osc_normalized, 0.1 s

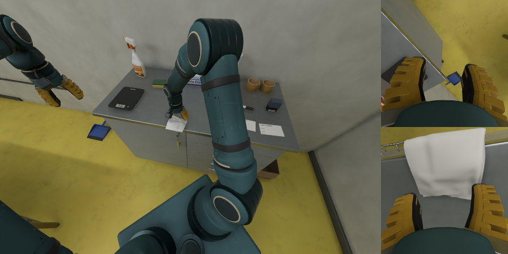R 527 -244 44, 0 -5 -100, 70 72 -3, 65. L 614 142 297, 0 0 -100, 0 100 0, 51. Camera 72 -40 607, 50 -32 -80, -54 -84 0

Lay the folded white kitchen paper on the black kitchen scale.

[-0.034, 0.039, 0.007, -0.080, 0.008, 0.173, -0.36, 0.000, 0.000, 0.000, 0.000, 0.000, 0.000, -0.12]
